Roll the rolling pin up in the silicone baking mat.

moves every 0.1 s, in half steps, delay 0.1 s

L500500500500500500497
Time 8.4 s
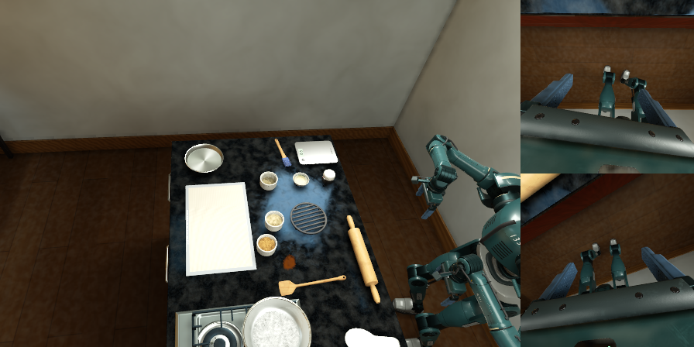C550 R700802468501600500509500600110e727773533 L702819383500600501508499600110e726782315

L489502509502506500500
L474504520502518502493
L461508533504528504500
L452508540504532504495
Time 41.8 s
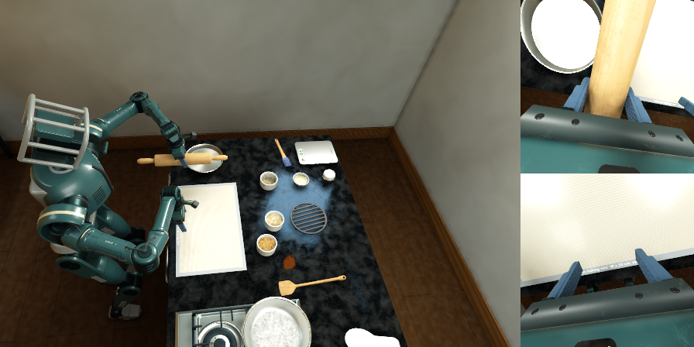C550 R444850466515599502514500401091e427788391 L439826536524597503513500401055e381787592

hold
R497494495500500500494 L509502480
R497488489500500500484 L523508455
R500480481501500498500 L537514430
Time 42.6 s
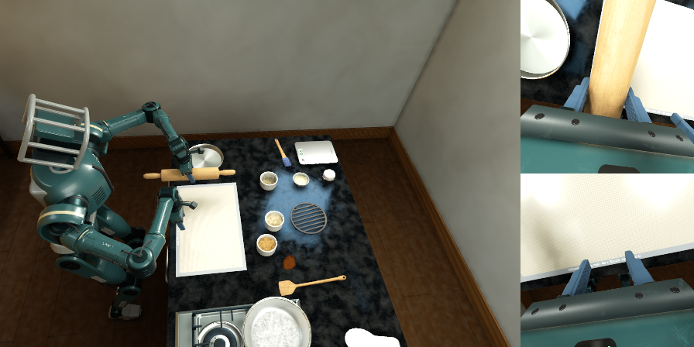C550 R444842459516599503514500401050e425785383 L452832513524597504514500401055e400789573

R496462465499500497490 L551520405
R494464465499500497500 L547526410
R496464467501500496500 L540540420
R497470470 L527556448
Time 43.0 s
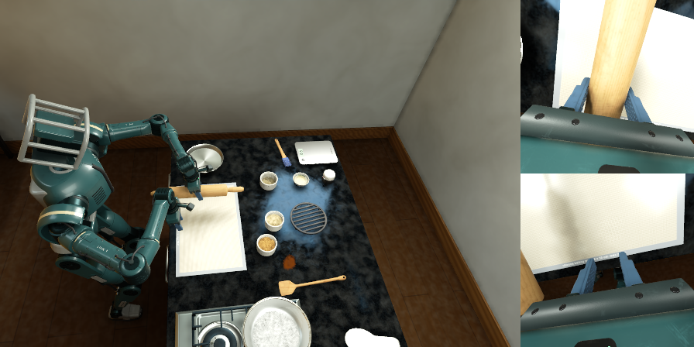C550 R443835452518598503514500401040e422782378 L462838496524597503514500401055e408790558

R497476476 L514568475
R499480483 L504568493
R499486489 L500556500
R498494493 L498530499
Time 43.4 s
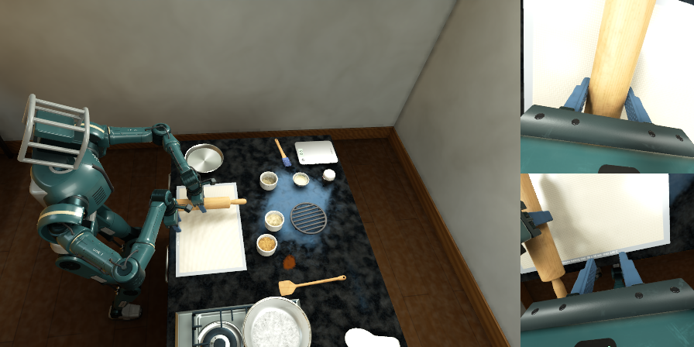C550 R443830448519598503514500401040e418779372 L465853491524597503514500401055e410799550

R499498497499500497500
hold
R500500500500500500500 L497496501500498500500
hold
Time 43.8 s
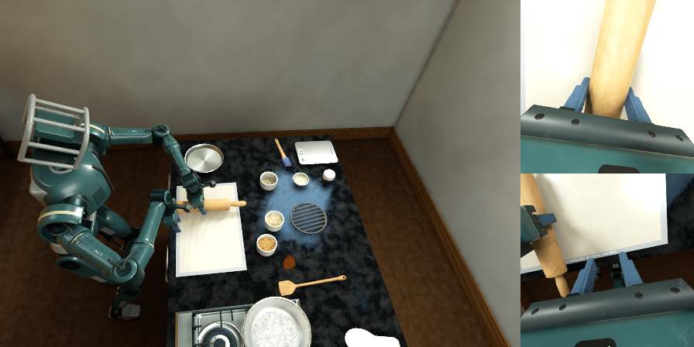C550 R443830447520598503514500401040e418779372 L465855491524597503514500401055e410800550

L500498500500500500500
hold
L499498502
L502504507e498496506
L504510514e497498510
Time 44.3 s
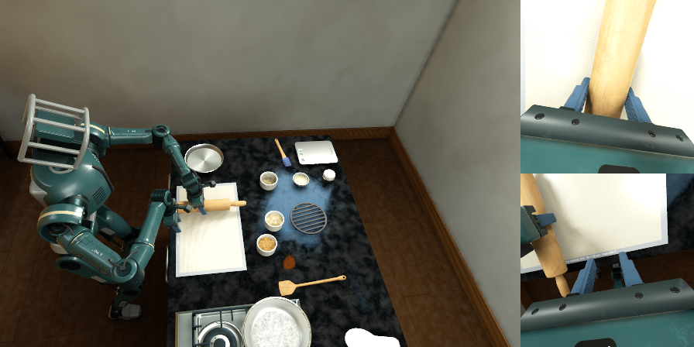C550 R443830447520598503514500401040e418779372 L465855491524597503514500401055e410800551

L504512514e498504506
L502516507500500500523e499504502
Re500492500 L501510503e500502500
hold
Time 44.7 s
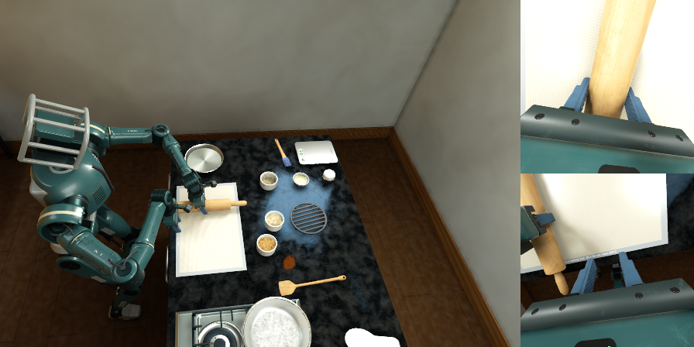C550 R443830447520598503514500401040e418779372 L466858493524597503514500401061e410800551

hold
hold
hold
R499500504 L500496500
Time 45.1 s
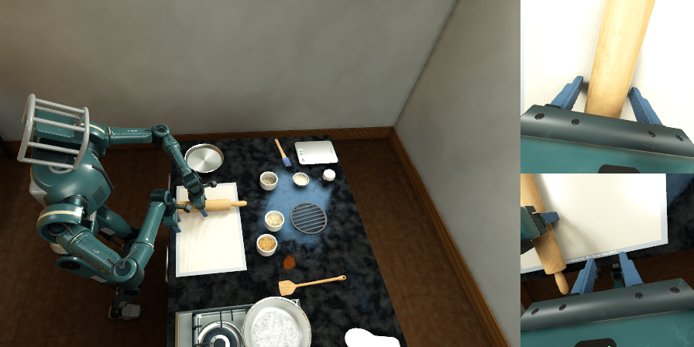C550 R443830447520598503514500401040e418778372 L466858493524597503514500401078e410800551

R500504521 L500482500
R499508544 L500462500
R498514573 L500444500
R498516594 L501434503500500500492
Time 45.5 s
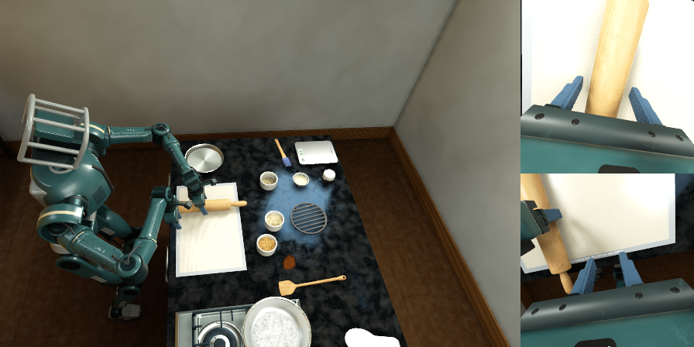C550 R442831456520598503514500401040e423779380 L465851493524597503514500401078e410797552

R497518604 L510438520
R496520606 L519454540499500502481
R496520606 L529480560499500504500
R490526612 L536496564500496506482
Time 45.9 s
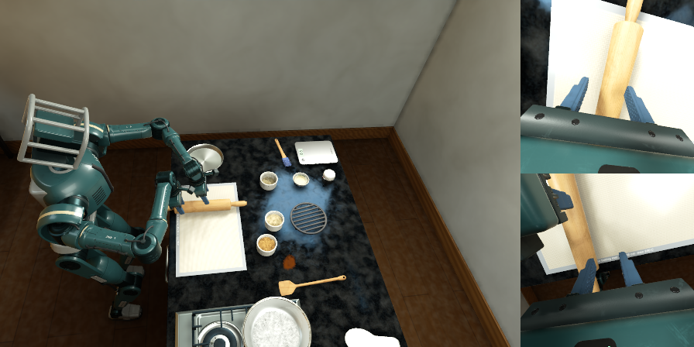C550 R443834475520598504513501401040e428780396 L468843500526597502511499401057e409794555

R483534614 L541504570503490511500
R476536616 L541506570504486514492e504488495
R475540614 L541508570507484519500
R489532601 L536520578
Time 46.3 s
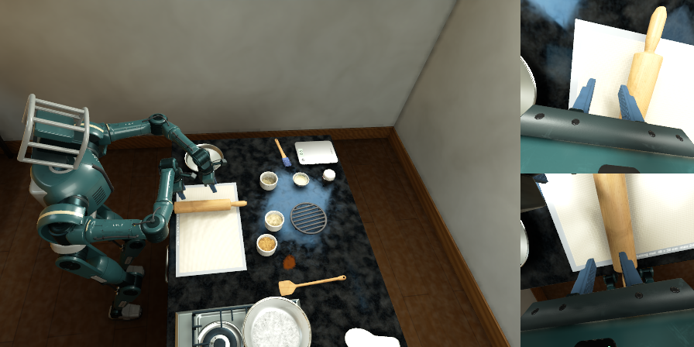C550 R440840498518598505513502401040e431783417 L476844516525597500510498400040e406794563

R486536598 L529532568503492509500
R489542589 L521542559503494505500
R492554567 L512552542
R497562543 L505556525
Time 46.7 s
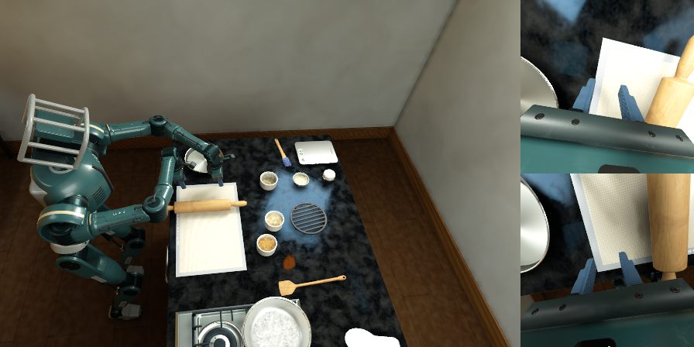C550 R437848518519598503514500401040e426787440 L482851529520598502514499401040e406796562

R499558523 L500550513
R499552510 L500538506
R501542504 L499530502
R502532501 L497528501
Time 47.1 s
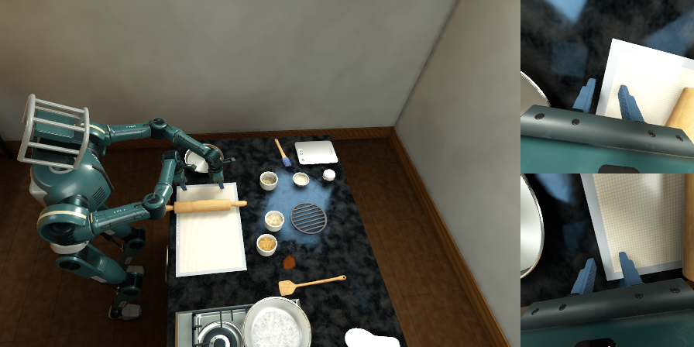C550 R437861523520598502514500401040e422795448 L483860532520598503514500401039e405801562

R502518501 L497530501
hold
hold
L497524501
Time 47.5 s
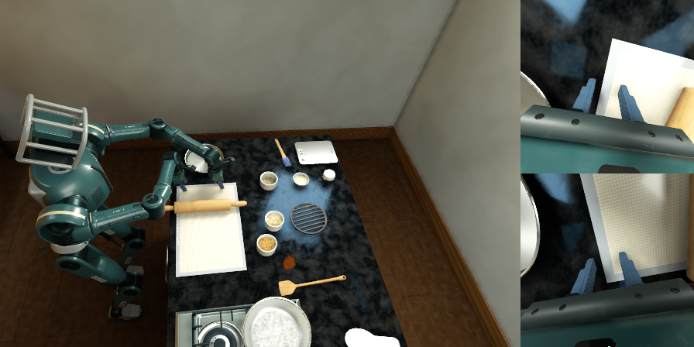C550 R437861523521598502514499401040e422795448 L483860532521598502514499401039e405801563

R503518499501500503487 L498518499503500505488
R504518495 L499518496
R504516489501500503475 L501518490503500503477
R504516489 L500518492
R504516489504500501490 L500518494502500501490
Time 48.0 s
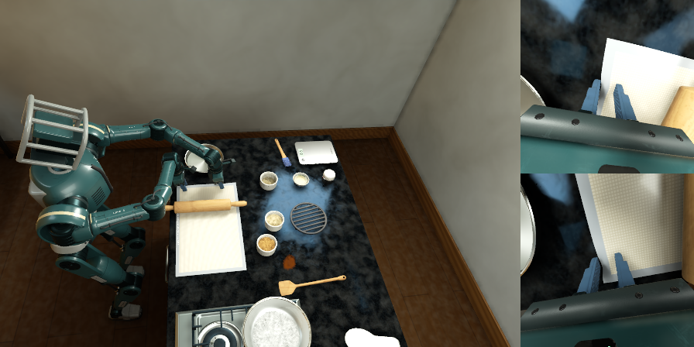C550 R437861521520598501514498401018e423795446 L483860529520598502514499401015e406801560

R504518489504500501493 L500518492502500501493e504496493
R505518485502500501494 L499518489501500503495e506498489
R504518489
hold
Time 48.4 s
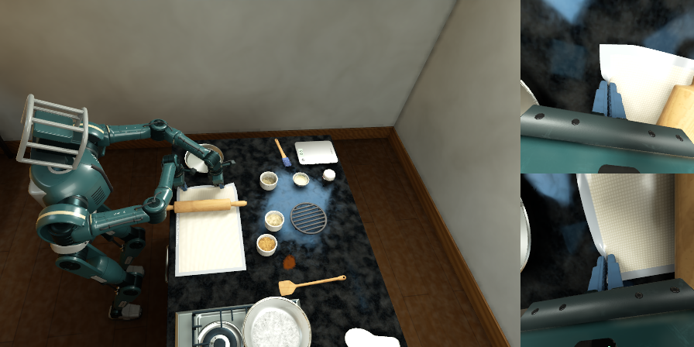C550 R437861519521598504515501401004e425794443 L483860527521598503515500401002e407800559

hold
hold
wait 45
R502514492 L501514496
R502500492 L501500496
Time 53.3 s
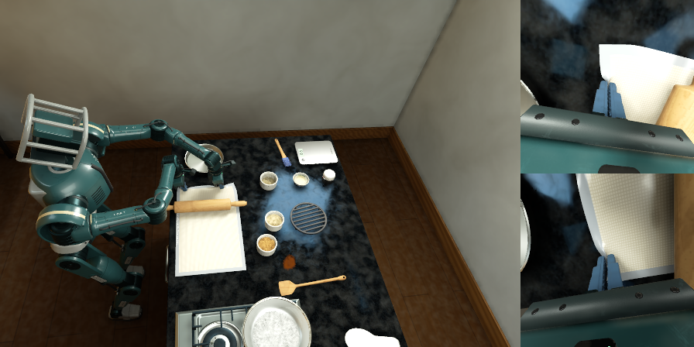C550 R437861519521598504515501401004e425794443 L483860527520598503515500401002e407800559

R502482492 L500480494
R501458490 L501458490
R500446485499500502495 L502446486
R499464489 L501466490
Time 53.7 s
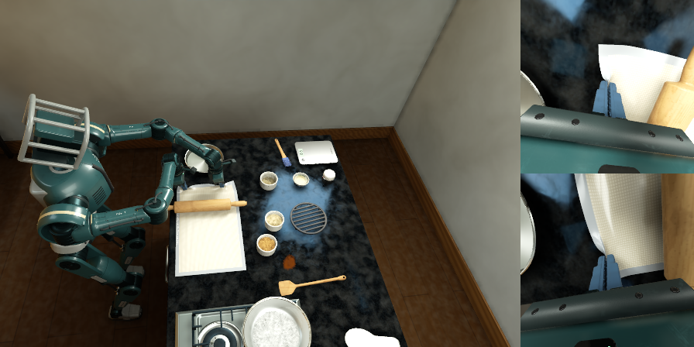C550 R438854517520598503514500401002e426790440 L483853525520598503514500401002e407797559

L501488496
hold
hold
hold
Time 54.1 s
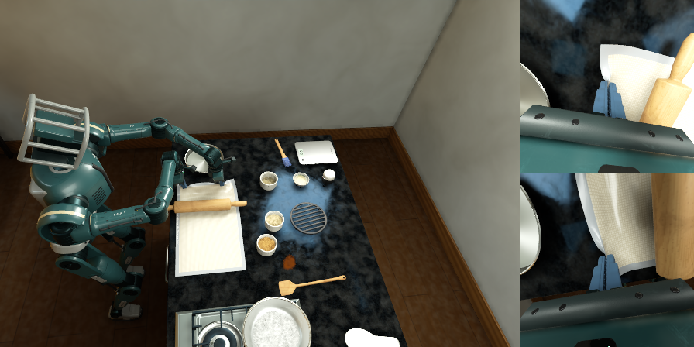C550 R438852516519598503514500401002e426789440 L483851525520598503514500401002e408796559

hold
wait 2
R502478488504500499500 L502480488504500495500
R503456476509500497500 L504456474507500490500
R506440460515500498500 L507440458511500485500
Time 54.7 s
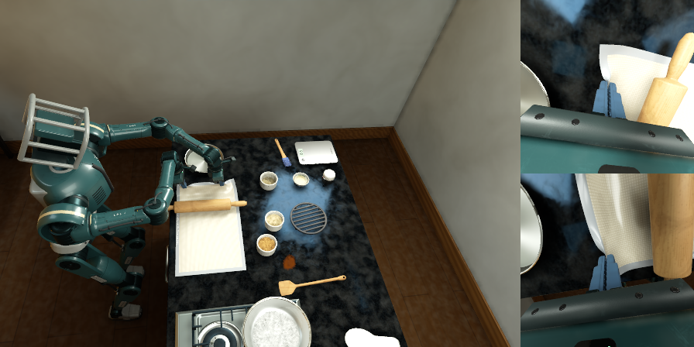C550 R438848514521598506514503401002e428787436 L484847522523597505514502401002e408794558

R506440449517500499500 L509440446512502483500
R508450435515500498500 L510450434512502483500e516466463
R510464428513502498500 L509464425511502485500
R510480421515502498500 L509478419509500484500
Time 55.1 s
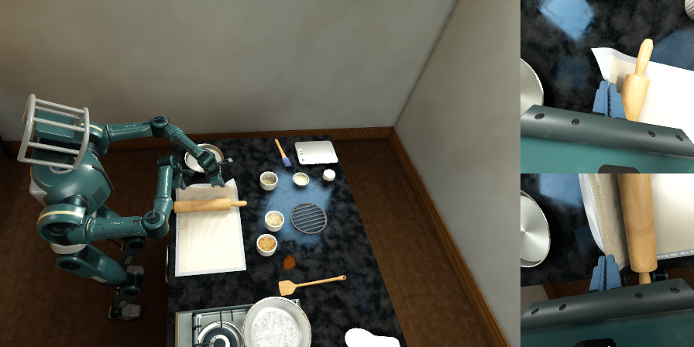C550 R440838503522596516514514402002e430783421 L485837511533593512514508401002e410789553

R511492419515500498500 L511490419509500484500
R509508425513500500500 L511504424509502484500
R508518433513500500500 L509516432509504486500
R509528440513502500500 L509528440511504487500
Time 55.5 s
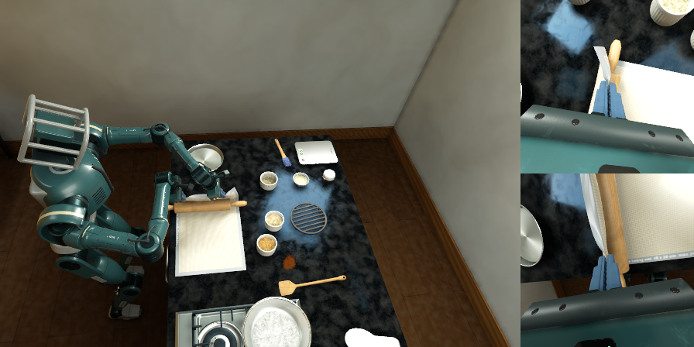C550 R442837485523593528514525404002e428786394 L488836492544588519514514402002e414788537

R509536446513502498500 L509534446509502484500
R507542458509500499500 L505540458506502487500
R503546471506500500500 L502546473505502491500e501518469
R500548485506500500500 L500548485504502495500
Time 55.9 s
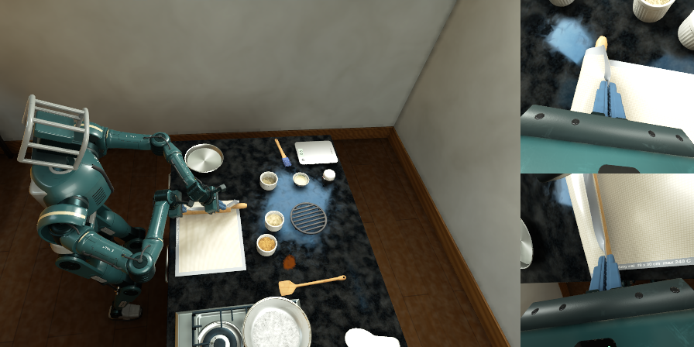C550 R444846475524591534513532406002e424792382 L489845483552582523514519403002e415792528

R503546490504500499515 L501546490504502495511
R502536488503500499511 L502536488
R502526486500500500508 L502526488500500500512
R502524486 L502524488
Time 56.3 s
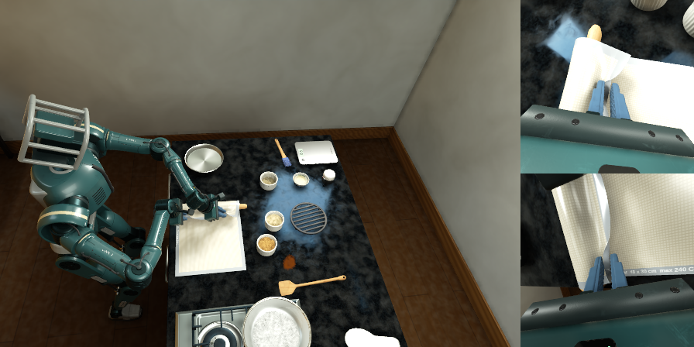C550 R444854473525590536514534407014e422797379 L490852481553581524514520403014e414796524

R502524486500500500507 L502522486500500500506
R504506482 L502498480
R502482480500500500504 L500470479499500502508
R501462490498500499500 L499442497496498507500
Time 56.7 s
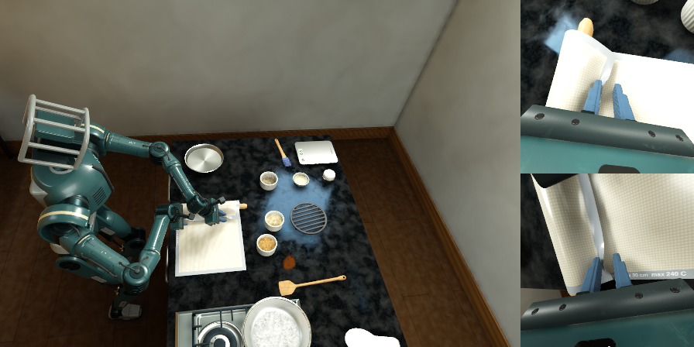C550 R445855469525590536514534407025e420797375 L490852477553581524514520403028e414797520

R500454506496500501506 L496424526490498512503
R499448523493500502500 L489420555489498515500e506454569
R502448532489500501504 L478428571488496517503e501454582
R513456540485500500500 L465446583488498517500
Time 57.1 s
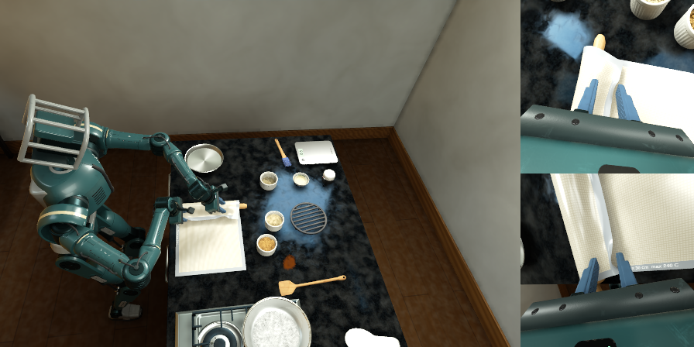C550 R445846472524591533514531406034e422793378 L488838484546587519514515402034e415790528

R525468546484500499506 L456468593489498515503
R537484547484500497500 L452480600491498514500
R544496547484500497505 L449482601492498512503
R557502539482504496500 L443484595489502513500
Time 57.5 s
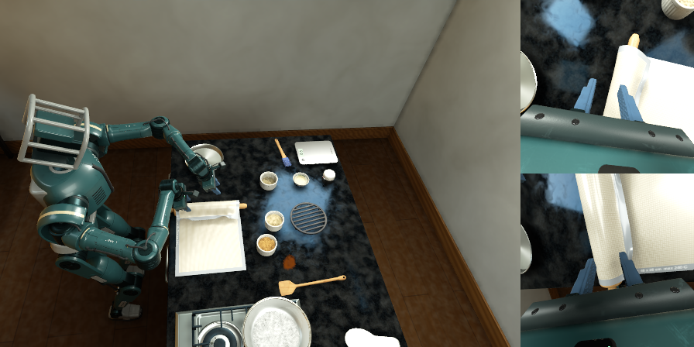C550 R450840483527594521517517403046e429786397 L478830508535593513516508402040e410786555

R560502542483506501500 L438484591490504512500e451496602
R549504545482504503500 L446484598491502508500e446494596
R543502543484502499500 L452484594493500508500e444498583
R535502534487502500500 L462488574495500509500e456502560
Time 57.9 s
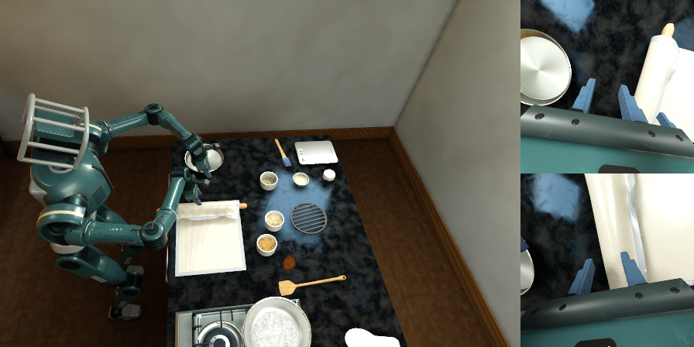C550 R462840492529595508514504401046e431784414 L465826527527596505514502401040e399786575

R526500525492500499500 L474490550496500507500e469498538
R513502511494500498500 L488498525e483500520
R505500504 Le496500507
hold
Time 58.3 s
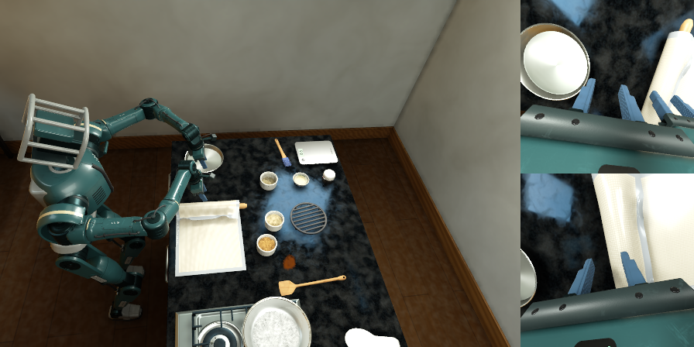C550 R465840496529596504514499401046e430783421 L462825534525597503514500401040e394786580

hold
R496512520 L485506487496500501495
R493526536 L469512473487500502484
R493542529 L451520457479502502500
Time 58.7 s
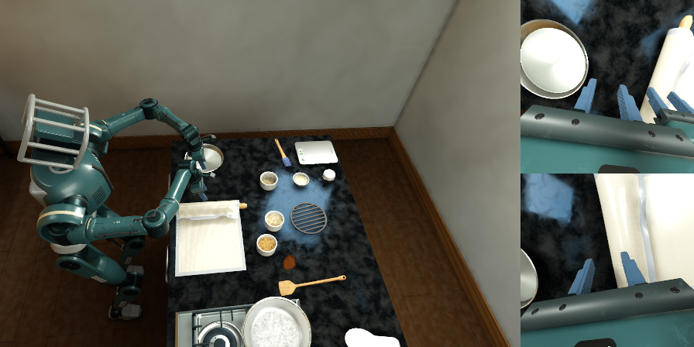C550 R464843500529596504514500401046e430785425 L459826531524597499514496401028e393787581

R499546508 L436526442474502502486
R504528489 L427530433472502504500
R503504476 L424528430469502505491e472528523
R506498456 L423528432469502505500e472524521
